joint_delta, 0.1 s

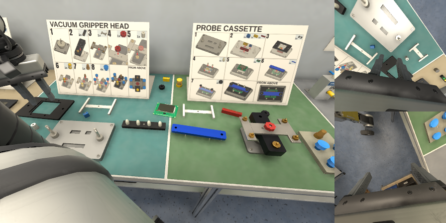R joints -6 122 7 114 -60 78 -79, 350 -370 206, 0 1 -100, 97 24 0, 110. L joints 92 129 -83 114 -87 98 -132, 150 556 137, 1 -1 -100, -89 46 -1, 36. Torso joints 405. Base. Head 36 46. Camera 105 48 429, 56 41 -72, 59 -80 0

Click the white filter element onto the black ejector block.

R502502502498503504499500 L499538441414466445437500 T497 B500500500 E499500
